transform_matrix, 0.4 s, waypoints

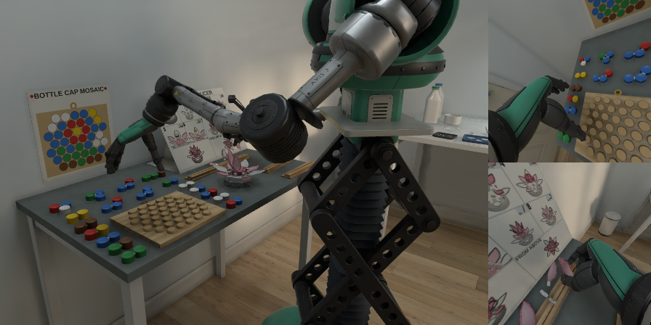R 303 -533 79, 48 -22 -85, -41 -91 0, 13, tips 15 27 124, 15 66 125, 6 43 71, -10 40 64, -21 40 58. L 549 14 166, 0 0 -100, -100 0 0, 96, tips 15 12 123, 21 -106 124, 4 -106 125, -13 -107 122, -28 -104 102. Base. Camera 279 882 476, 0 -95 -32, -100 0 1
right matrix: 0.775 -0.410 0.480 0.303 -0.346 -0.912 -0.219 -0.533 0.528 0.004 -0.849 0.079; gripper: 0.013; thumb: 0.015 0.027 0.124; index: 0.015 0.066 0.125; middle: 0.006 0.043 0.071; ring: -0.010 0.040 0.064; little: -0.021 0.040 0.058
left matrix: 0.000 -1.000 -0.004 0.549 -1.000 0.000 0.000 0.014 0.000 0.004 -1.000 0.166; gripper: 0.096; thumb: 0.015 0.012 0.123; index: 0.021 -0.106 0.124; middle: 0.004 -0.106 0.125; ring: -0.013 -0.107 0.122; little: -0.028 -0.104 0.102
base: 0.000 0.000 0.000

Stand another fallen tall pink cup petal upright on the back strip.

right matrix: 0.668 -0.563 0.486 0.310 -0.456 -0.826 -0.331 -0.535 0.588 -0.001 -0.809 0.071; gripper: 0.009; thumb: 0.015 0.029 0.124; index: 0.016 0.063 0.126
left matrix: 0.001 -1.000 -0.001 0.549 -1.000 -0.001 0.001 0.014 -0.001 0.001 -1.000 0.166
